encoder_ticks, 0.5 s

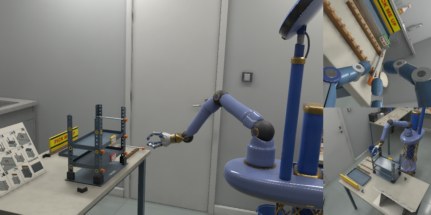R joints 41 64 19 90 -40 -44 63, 745 -224 91, 97 2 -25, 15 -86 48, 23, tips 0 -19 146, 17 10 146, -17 9 147. Torso joints 589. Base. Camera 11 1723 738, 31 -93 -20, -94 -33 3
2520,2782,2270,3070,1593,1551,2763,23,0,-19,146,17,10,146,-17,9,147,589,0,0,2048

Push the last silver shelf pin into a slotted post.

2536,2919,2261,2852,1434,1613,2894,23,0,-19,147,17,9,147,-17,9,146,589,0,0,2048
